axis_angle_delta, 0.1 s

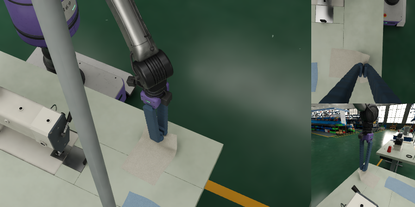R 737 -368 890, 1 6 -100, 9 99 6, 0. Camera 1075 -1035 2330, -24 46 -86, 90 44 -1

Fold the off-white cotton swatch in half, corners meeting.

position: -0.1 -0.5 0.3; rotation: 0.87 -0.46 0.17 0.5; gripper: 0.2
